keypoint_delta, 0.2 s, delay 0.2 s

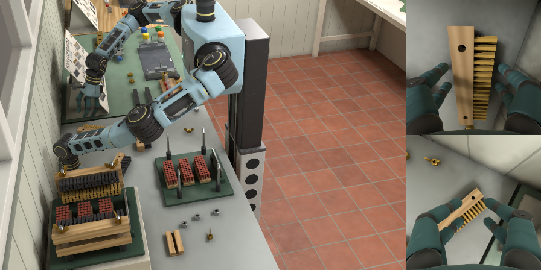R -502 1011 1554, -30 92 -24, -63 0 78, 35, tips 19 -25 131, 19 25 131, -19 26 131, -19 -25 131. L -456 1094 1140, 0 100 0, -95 0 -31, 77, tips 19 47 131, 19 -47 131, -19 -46 131, -19 47 131. Base. Camera 1115, -1 59 81, 100 1 0

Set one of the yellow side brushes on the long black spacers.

R500500500497500503503500496i500500500m500500500r500500500 L500500500522499508478499493t500487500i500512500m500511500r500489500 B500500500
